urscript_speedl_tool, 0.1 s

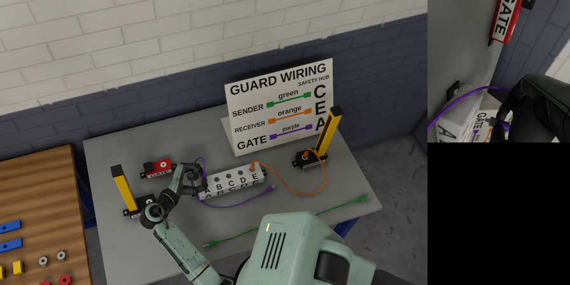R -36 1291 663, 91 29 29, -30 -1 95, 2, tips 22 40 128, 24 68 131, 8 54 75, -14 51 67. Base. Camera 1376, -1 85 53, 100 1 0

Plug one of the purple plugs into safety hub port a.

speedl(in_tool([0.018, -0.001, 0.001, -0.13, 0.06, 0.28]), a=5)
rq_move(255)
set_thumb([0.000, 0.000, 0.000])
set_index([0.000, 0.000, 0.000])
set_middle([0.000, 0.000, 0.000])
set_ring([0.000, 0.000, 0.000])
set_base([0.000, 0.000, 0.00])
